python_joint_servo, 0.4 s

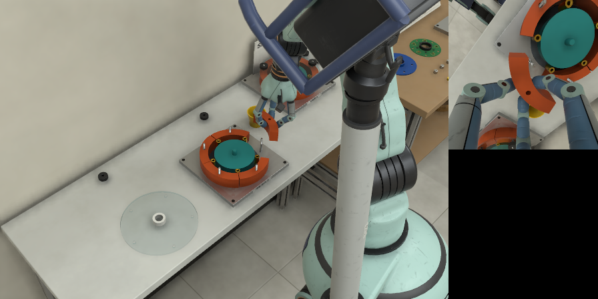R joints 30 14 127 18 34 -50, 324 -163 952, 5 10 -99, 100 7 6, 25, tips 0 -19 145, 21 11 146, -16 10 145. Torso joints 288. Base. Camera -211 755 1932, 42 -55 -72, -79 -61 1
arm.servo_j([0.530, 0.245, 2.221, 0.318, 0.601, -0.865])
arm.gripper.move(0.025)
arm.move_thumb(0.000, -0.019, 0.145)
arm.move_index(0.021, 0.011, 0.146)
arm.move_middle(-0.016, 0.010, 0.145)
torso.move(0.288)
base.move(0.000, 0.000, 0.000)

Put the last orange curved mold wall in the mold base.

arm.servo_j([0.468, 0.242, 2.253, 0.341, 0.564, -0.814])
arm.gripper.move(0.010)
arm.move_thumb(0.001, -0.013, 0.143)
arm.move_index(0.007, 0.001, 0.139)
arm.move_middle(-0.010, 0.011, 0.143)
